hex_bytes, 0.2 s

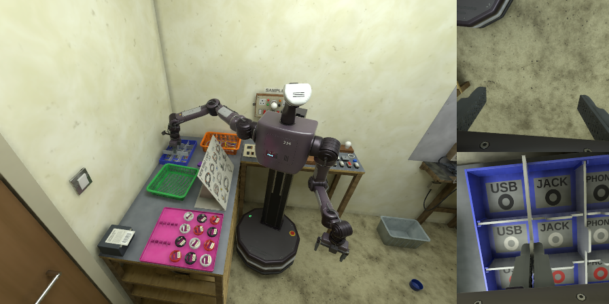R -401 939 1286, -12 99 2, 15 0 99, 2. L 510 1037 549, 0 100 0, 89 0 -46, 110. Base. Camera 1818, 0 59 81, 100 0 0

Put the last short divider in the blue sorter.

7FF7FA82F8048077F8FF8800800800800800800000800800800
